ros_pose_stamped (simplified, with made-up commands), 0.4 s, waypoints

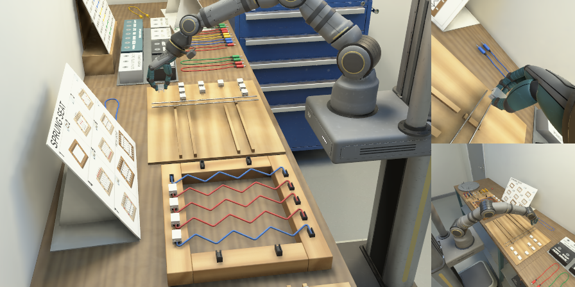R 624 -178 89, 0 0 -100, 100 0 0, 14, tips 13 27 104, 20 53 105, 6 54 105. Base. Camera 621 1302 743, -10 -86 -51, -99 12 -2
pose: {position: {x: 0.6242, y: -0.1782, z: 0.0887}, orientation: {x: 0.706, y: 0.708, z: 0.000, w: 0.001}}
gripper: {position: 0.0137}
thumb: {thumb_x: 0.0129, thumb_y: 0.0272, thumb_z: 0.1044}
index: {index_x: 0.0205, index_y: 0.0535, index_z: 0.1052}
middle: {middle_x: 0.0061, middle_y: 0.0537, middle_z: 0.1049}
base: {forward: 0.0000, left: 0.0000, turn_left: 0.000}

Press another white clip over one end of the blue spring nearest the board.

pose: {position: {x: 0.6224, y: -0.0156, z: 0.1021}, orientation: {x: 0.706, y: 0.708, z: 0.000, w: -0.001}}
gripper: {position: 0.0000}
thumb: {thumb_x: 0.0147, thumb_y: 0.0459, thumb_z: 0.0978}
index: {index_x: 0.0191, index_y: 0.0451, index_z: 0.1023}
middle: {middle_x: 0.0053, middle_y: 0.0450, middle_z: 0.1014}
